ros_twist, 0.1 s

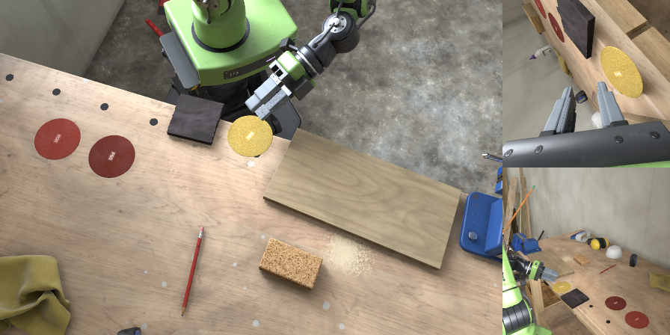R 335 -52 74, 15 -90 -41, 19 43 -88, 33. Camera 746 -273 923, -33 17 -93, 45 90 0

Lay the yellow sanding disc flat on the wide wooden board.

twist: {linear: {x: -0.027, y: 0.065, z: -0.036}, angular: {x: -0.54, y: 0.14, z: 0.27}}
gripper: {position: 0.033}
